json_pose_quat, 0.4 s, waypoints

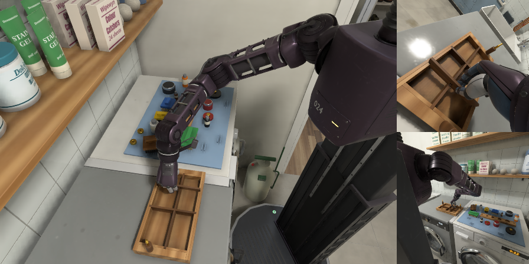R 486 -116 900, -6 -19 -98, 33 92 -19, 1, tips 13 32 104, 20 46 105, 8 44 105, -9 36 47, -18 35 43. Base. Camera 520 323 1603, -18 -67 -72, -96 27 -1
{"arm": {"position": [0.486, -0.116, 0.900], "rotation": [0.012, -0.172, -0.980, 0.097], "gripper": 0.001, "thumb": [0.013, 0.032, 0.104], "index": [0.020, 0.046, 0.105], "middle": [0.008, 0.044, 0.105], "ring": [-0.009, 0.036, 0.047], "little": [-0.018, 0.035, 0.043]}, "base": [0.000, 0.000, 0.000]}

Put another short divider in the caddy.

{"arm": {"position": [0.486, -0.116, 0.895], "rotation": [0.004, -0.171, -0.981, 0.097], "gripper": 0.000, "thumb": [0.014, 0.053, 0.095], "index": [0.018, 0.036, 0.101], "middle": [0.005, 0.035, 0.100]}}
